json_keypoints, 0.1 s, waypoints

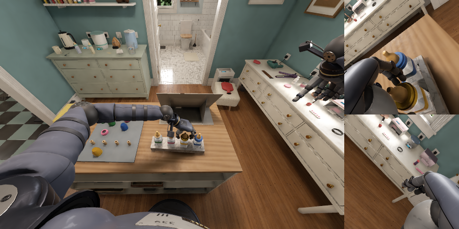R 604 -453 405, 0 0 -100, 43 -90 0, 96, tips 15 -12 123, 21 106 124, 4 106 125, -13 107 122, -28 104 102. L 490 16 121, -1 0 -100, -27 96 0, 55, tips 15 -11 124, 24 -81 125, 7 -82 126, -10 -40 63, -22 -39 56. Base. Camera 128 16 705, 66 14 -74, 20 -98 0
{"right": {"points": [604.3, -452.1, 525.1, 579.1, -400.2, 404.9, 628.5, -505.1, 405.2], "thumb": [15.0, -12.0, 123.1], "index": [21.1, 105.7, 124.2], "middle": [4.0, 106.2, 125.3], "ring": [-12.5, 106.7, 121.6], "little": [-28.2, 104.4, 102.2]}, "left": {"points": [490.6, 16.6, 240.7, 479.4, 52.6, 120.7, 499.8, -20.0, 120.7], "thumb": [14.9, -11.3, 124.4], "index": [24.1, -81.4, 125.0], "middle": [6.7, -82.0, 125.6], "ring": [-9.9, -40.2, 63.3], "little": [-21.8, -39.3, 55.9]}, "base": [0.0, 0.0, 0.000]}

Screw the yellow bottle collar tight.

{"right": {"points": [604.3, -452.2, 525.0, 579.2, -400.3, 404.8, 628.6, -505.2, 405.2], "thumb": [14.9, -11.9, 123.1]}, "left": {"points": [490.4, 16.3, 241.4, 464.3, 43.5, 121.3, 514.9, -12.8, 121.4], "thumb": [15.0, -11.4, 124.4], "index": [24.1, -81.7, 125.0], "middle": [6.7, -82.9, 125.6], "ring": [-9.9, -40.4, 65.4], "little": [-20.7, -39.2, 58.9]}, "base": [0.0, 0.1, 0.000]}
